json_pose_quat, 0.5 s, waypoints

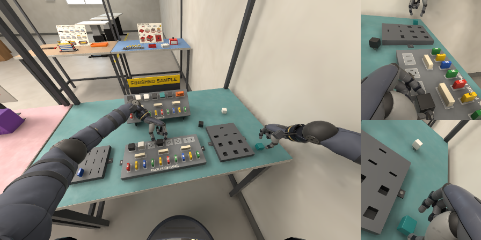R 468 -404 72, 0 0 -100, 100 6 0, 25, tips 15 19 124, 15 75 125, 7 43 74, -10 40 66, -22 39 60. L 489 103 47, -70 -15 -70, -20 98 -1, 18, tips 16 -23 124, 16 -66 125, 6 -45 62, -11 -43 56, -22 -42 51. Base. Head 0 45. Camera 131 0 555, 71 0 -71, 0 -100 0
{"right": {"position": [0.468, -0.404, 0.072], "rotation": [0.001, 0.684, 0.729, -0.001], "gripper": 0.025, "thumb": [0.015, 0.019, 0.124], "index": [0.015, 0.075, 0.125], "middle": [0.007, 0.043, 0.074], "ring": [-0.010, 0.040, 0.066], "little": [-0.022, 0.039, 0.060]}, "left": {"position": [0.489, 0.103, 0.047], "rotation": [0.386, 0.091, -0.917, 0.046], "gripper": 0.018, "thumb": [0.016, -0.023, 0.124], "index": [0.016, -0.066, 0.125], "middle": [0.006, -0.045, 0.062], "ring": [-0.011, -0.043, 0.056], "little": [-0.022, -0.042, 0.051]}, "base": [0.000, 0.000, 0.000], "head": [0.002, 0.786]}

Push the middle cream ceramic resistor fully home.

{"right": {"index": [0.015, 0.074, 0.125], "middle": [0.007, 0.044, 0.074], "little": [-0.021, 0.039, 0.060]}, "left": {"position": [0.490, 0.104, 0.066], "gripper": 0.024, "thumb": [0.015, -0.020, 0.124], "index": [0.015, -0.072, 0.125], "middle": [0.006, -0.044, 0.073], "ring": [-0.009, -0.040, 0.064], "little": [-0.022, -0.041, 0.058]}}
